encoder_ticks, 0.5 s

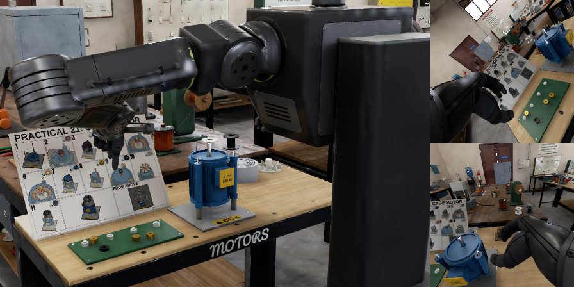R joints 42 70 -65 114 32 -28 102, 526 -222 1022, 23 67 -71, 95 -32 0, 35, tips 13 15 104, 20 63 105, 5 63 105, -8 34 55, -18 33 50. L joints 18 85 -44 132 24 -35 56, 441 274 1029, 26 -5 -96, -90 34 -26, 34, tips 13 -16 104, 20 -63 106, 5 -63 105, -8 -34 55, -18 -33 50. Torso joints 841. Base. Camera -714 757 1412, 80 -53 -27, -55 -83 -1
2525,2848,1307,3350,2407,1734,3212,35,13,15,104,20,63,105,5,63,105,-8,34,55,-18,33,50,2254,3018,1545,3556,2317,1655,2680,34,13,-16,104,20,-63,106,5,-63,105,-8,-34,55,-18,-33,50,841,0,0,2048

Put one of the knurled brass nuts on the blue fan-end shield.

2525,2847,1307,3350,2407,1733,3212,35,12,16,104,20,63,105,5,62,105,-8,34,56,-17,33,50,2252,3040,1546,3562,2376,1609,2712,34,13,-16,104,20,-63,106,5,-63,105,-9,-34,56,-17,-33,50,841,0,0,2048
